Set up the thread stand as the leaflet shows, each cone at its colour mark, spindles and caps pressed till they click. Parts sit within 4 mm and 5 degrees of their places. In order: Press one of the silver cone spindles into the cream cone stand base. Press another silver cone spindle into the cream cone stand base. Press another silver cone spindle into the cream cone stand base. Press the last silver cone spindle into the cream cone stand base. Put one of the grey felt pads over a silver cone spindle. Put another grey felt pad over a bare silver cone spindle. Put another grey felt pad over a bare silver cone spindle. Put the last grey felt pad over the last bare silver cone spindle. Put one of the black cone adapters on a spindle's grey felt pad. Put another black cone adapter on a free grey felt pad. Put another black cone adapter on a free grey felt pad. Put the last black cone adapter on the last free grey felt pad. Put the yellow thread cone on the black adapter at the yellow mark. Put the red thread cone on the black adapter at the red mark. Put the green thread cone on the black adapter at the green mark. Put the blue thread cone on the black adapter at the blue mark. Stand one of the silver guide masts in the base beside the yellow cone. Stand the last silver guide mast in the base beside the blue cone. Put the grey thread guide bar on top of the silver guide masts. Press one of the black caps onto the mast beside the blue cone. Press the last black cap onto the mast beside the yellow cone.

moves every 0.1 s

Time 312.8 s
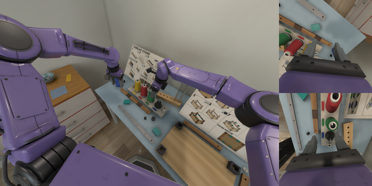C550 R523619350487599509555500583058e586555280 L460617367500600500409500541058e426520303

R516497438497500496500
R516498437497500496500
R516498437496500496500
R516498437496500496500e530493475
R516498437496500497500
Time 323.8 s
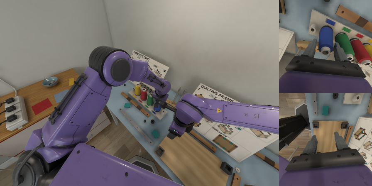C550 R539617288500600500555500583058e614547254 L535645348510598515417500556058e479535304

L500468501500501500500
L501459503500503500495
L502458507500509500500e480486502
L505464511500514500490
L506470516500518500500
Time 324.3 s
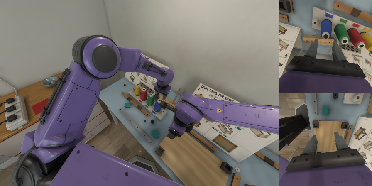C550 R539617288500600500555500583058e614547254 L536628351512598514424500565048e472528304

L507473518500520500496
L507474518500521500500
L507473518500521500495
L507474518500521500500
L507473518500521500495
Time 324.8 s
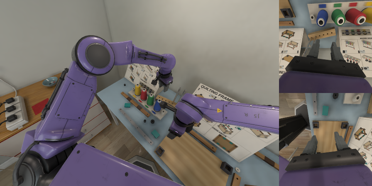C550 R539617288500600500555500583058e614547254 L539615360515598509450500587034e467531309

L507474518500521500500
L507474518500521500495
L507474517500520500500
L506475516500520500500
L505479513500516500500
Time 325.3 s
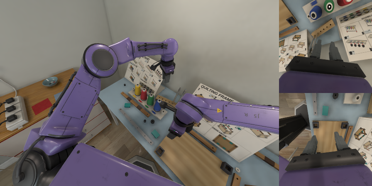C550 R539617288500600500555500583058e614547254 L542604367517598504478500598029e468538313

L504485510500512500500
hold
L501497502501503500503
hold
L499499500500500500497
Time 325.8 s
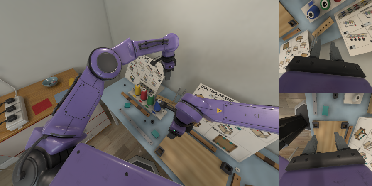C550 R539617288500600500555500583058e614547254 L543601369517598502489500599032e470541314

hold
hold
hold
B500500499
L500500500 B500500489
B500500471
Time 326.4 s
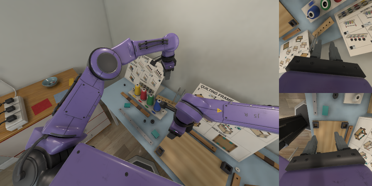C550 R539617288500600500555500583058e614547254 L543601369517598502489500599027e470541313

L502500499 B500500455
R503500499 L504500498 B500500448
B500500452
B500500465
hold
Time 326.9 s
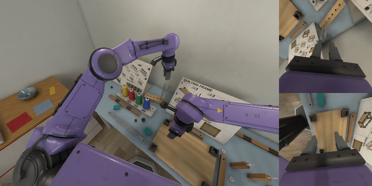C550 R539617288500600500555500583058e613547254 L543601369517599502489500599027e469541314

R496499501 L495500502
L496500502
hold
hold
hold
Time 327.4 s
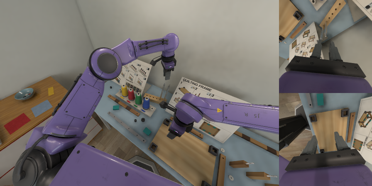C550 R539616288500600500555500583058e614547254 L543601369517598502489500599027e470541313

hold
hold
hold
L500504500
L500508500
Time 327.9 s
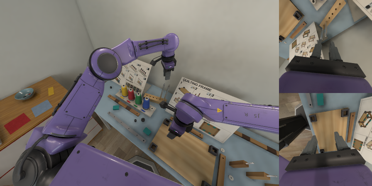C550 R539616288500600500555500583058e614547254 L543601369517598502489500599027e470541314

L500513500
L499515501
L500513500
L500509500
hold
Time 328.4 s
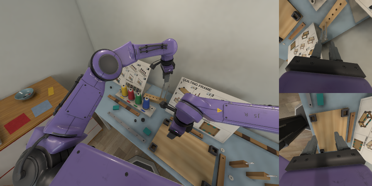C550 R539616288500600500555500583058e614547254 L543606370517598502489500599027e470543314

L500502500
hold
hold
hold
hold
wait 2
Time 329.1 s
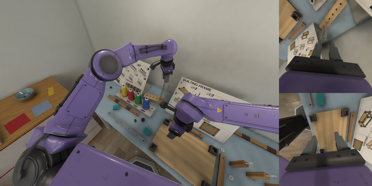C550 R539616288500600500555500583058e614547254 L543607370517598502489500599027e470543315

L500505499
L500512499
L500524499
L500532499
L500537499
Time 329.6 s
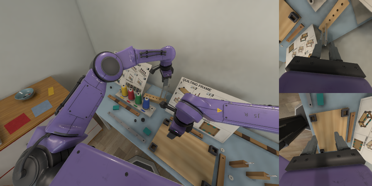C550 R539616288500600500555500583058e614547254 L543616369517599502489500599027e470545316

L500534499
L500526500
L500516500
L500507500
hold
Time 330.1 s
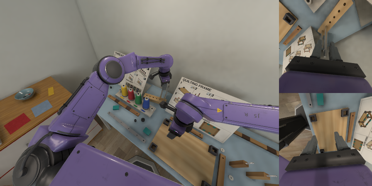C550 R539616288500600500555500583058e614547254 L543625369517598502489500599027e471549317

hold
L500500499500500500473
hold
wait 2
L500499500
L500493500
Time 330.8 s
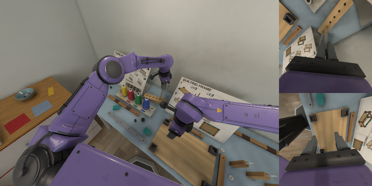C550 R539616288500600500555500583058e614547254 L543625369517598502489500599011e471549317

L500485500
L499472500
L498464500
L490463503
L479470506
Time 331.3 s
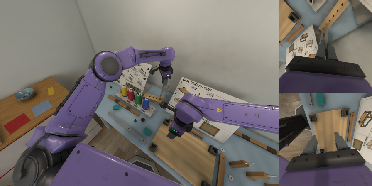C550 R539617288500600500555500583058e614547254 L542613369517598502489500599011e469544315

L464481511
L452489516e462487507
L444495518
L442497518
L443497518
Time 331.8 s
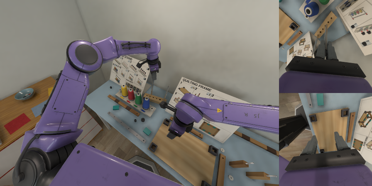C550 R539617288500600500555500583058e614547254 L521608376518598502489500599011e453538317

L443497518
L444497519
L443497521
L444497522
L445498524e472509502
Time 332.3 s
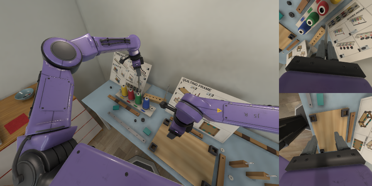C550 R539617288500600500555500583058e614547254 L495607385518598502489500599011e437537318

L447498526
L447499528
L447498526
L445499520
L446498510
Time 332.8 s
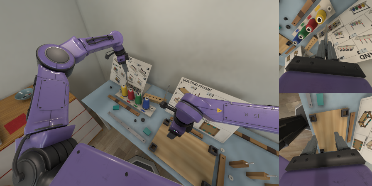C550 R539617288500600500555500583058e614547254 L470606397518598502489500599011e428542319

L450499499
L462504491
L477509487
L489512490
L497511495
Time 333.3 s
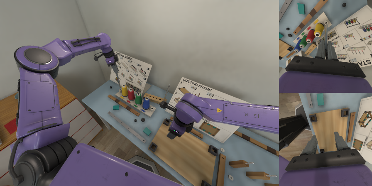C550 R539617288500600500555500583058e614547254 L455609394517598502489500599011e417542316

L500508499
hold
hold
hold
hold
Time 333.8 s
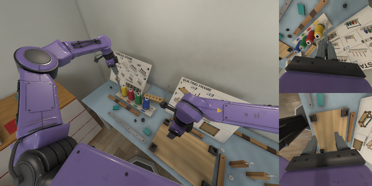C550 R539617288500600500555500583058e614547254 L455611394517598502489500599011e416542316

hold
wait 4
L500501499
L500503499
L499505499e496505501
L499506500
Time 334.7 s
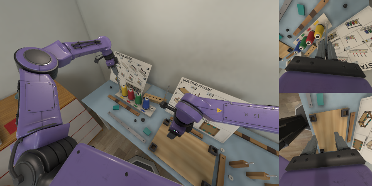C550 R539617288500600500555500583058e614547254 L454612394517599502489500599011e416543316

L500506500
L500506500
L500506499
L500506500
L500504500
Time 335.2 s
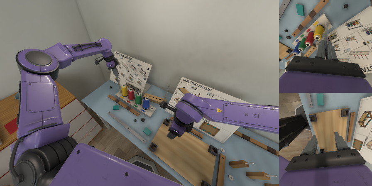C550 R539617288500600500555500583058e614547254 L454615394517598502489500599011e415544316

hold
hold
L500500499
L500503499
L500508500
L500512500
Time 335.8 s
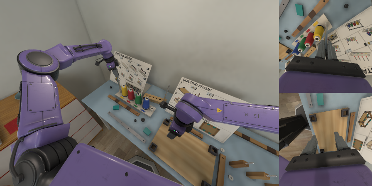C550 R539617288500600500555500583058e614547254 L454617394517598502489500599011e415545316

L500514500
L500512500
L500508500500500500515
L500503499500500500512
hold
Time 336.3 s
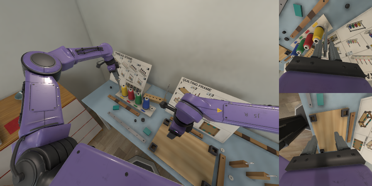C550 R539617288500600500555500583058e614547254 L454621394517598502489500599024e415546317

hold
L500498500
L500491500
L500481500
L500466500
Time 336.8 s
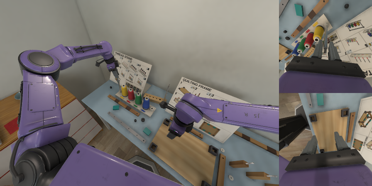C550 R539617288500600500555500583058e614547254 L454617394517598502489500599023e415545316

L502455500
L507452498
L514458496500499500500
L529473491500497500500
L543487488500495500504
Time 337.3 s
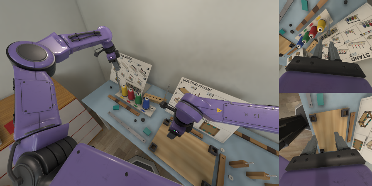C550 R539617288500600500555500583058e614547254 L461599392517598503487500599025e418538314

L554498484500495500500e520490501
L558502483500494500500e523491502
L559503483500494500500e526492502
L559502483500494500500e530492502
L559503483500494500500
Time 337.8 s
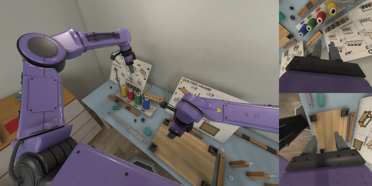C550 R539616288500600500555500583058e614547254 L488600384516599504477500597027e429533314

L559503483500494499503
L559503483500494499500
L558502483500494499497
L559502483500494500500
L559502483500494500500
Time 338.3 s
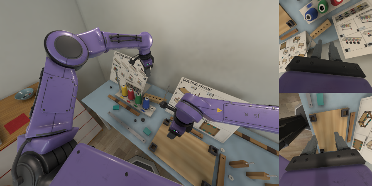C550 R539616288500600500555500583058e614547254 L512601378516599506469500595025e447531314

L559503483500494500500
L559503483500494499500
L559502483500494499500
L557503483500494499500
L552505485500495500504
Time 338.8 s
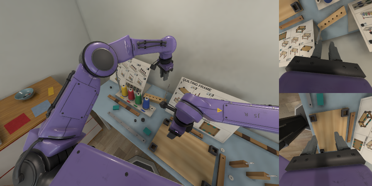C550 R539616288500600500555500583058e614547254 L539602370516599506459500591025e468536312

L543508487501496500500
L528510492501497499497
L514511496
hold
hold
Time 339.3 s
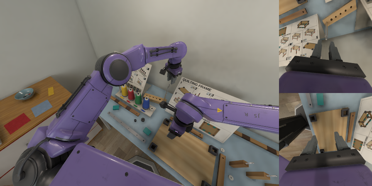C550 R539616288500600500555500583058e614547254 L552607366516598508455500590027e478542310

hold
L500500500
hold
hold
hold
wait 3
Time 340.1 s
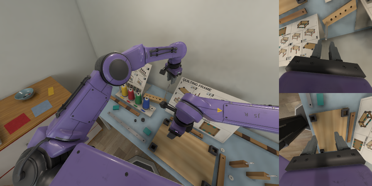C550 R539616288500600500555500583058e614547254 L552607366516598508456500590027e478542310

L500506500
L499513500e498505505
L499524500
L499532501
L499537500
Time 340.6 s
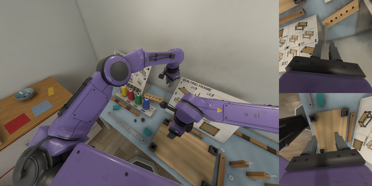C550 R539616288500600500555500583058e614547254 L551616366516598508455500590027e478545311

L500535500
L500526500
L500516500
L500507500500500500500
hold
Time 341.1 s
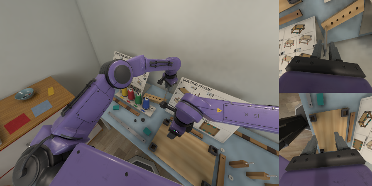C550 R539616288500600500555500583058e614547254 L551625366516598508456500590027e478549312

hold
L500500500500500500473
hold
hold
hold
L500498500
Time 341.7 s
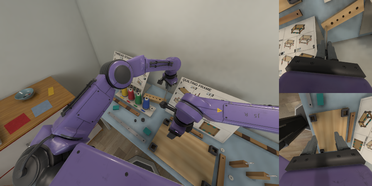C550 R539616288500600500555500583058e614547254 L551625366516598508456500590011e479549313

L500492500
L500484500
L499471499
L497461497
L489461491
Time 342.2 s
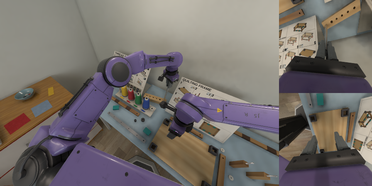C550 R539616288500600500555500583058e614547254 L551616366516598508455500590011e477545311

L479469483
L466480473
L455487466e454454488
L450492461e450457485
L450494461
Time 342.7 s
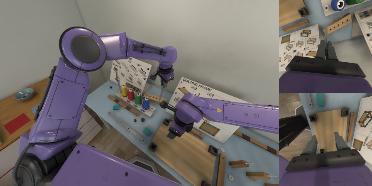C550 R539616288500600500555500583058e614547254 L536607354516598509455500590011e461525306

L459501468
L471508477
L485513487
L494513495
L498509499
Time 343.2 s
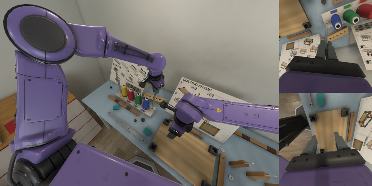C550 R539617288500600500555500583058e614547254 L524610345516598508456500590011e451518302

hold
hold
hold
hold
hold
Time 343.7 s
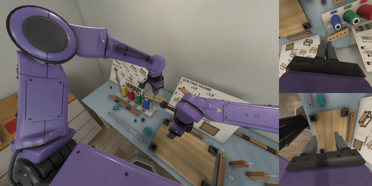C550 R539617288500600500555500583058e614547254 L524611345516598508456500590011e451518302

hold
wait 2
L500501500
L500502500
L500504500
L500506500
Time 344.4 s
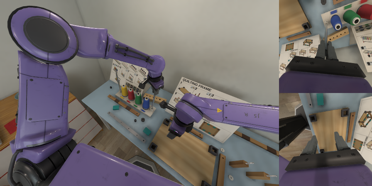C550 R539617288500600500555500583058e614547254 L524612345516598508456500590011e451518302

L499507500
L499507500
L500506500
L500506500
L500505500
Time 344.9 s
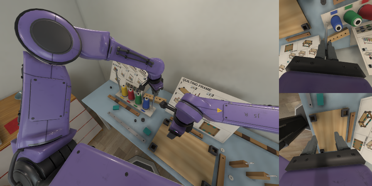C550 R539617288500600500555500583058e614547254 L523615345516598508456500590011e452519303

hold
hold
hold
L500503500
L500508500
L500513500
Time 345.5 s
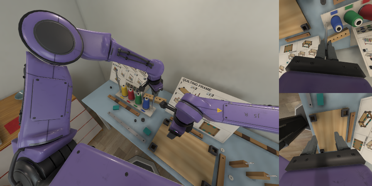C550 R539617288500600500555500583058e614547254 L523617345516598508456500590011e453520304

L500514499
L500511499
L500507500500500500514
L500503500500500500512
L500500500
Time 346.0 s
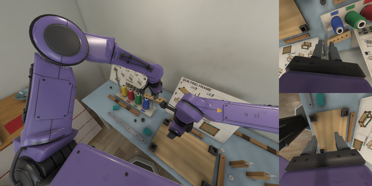C550 R539617288500600500555500583058e614547254 L523621345516598508456500590023e454522305

L500492500
L500481500
L500465500
L499454499
L495456497500503500500e482489490
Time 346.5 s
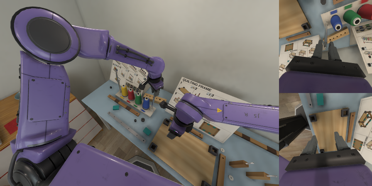C550 R539617288500600500555500583058e614547254 L523611345516598508456500590023e451518301

L490468494500506501505e481492493
L481493489500511502500e479497499
L473516485500516503500
L468532481500520504500
L466537480500521504500
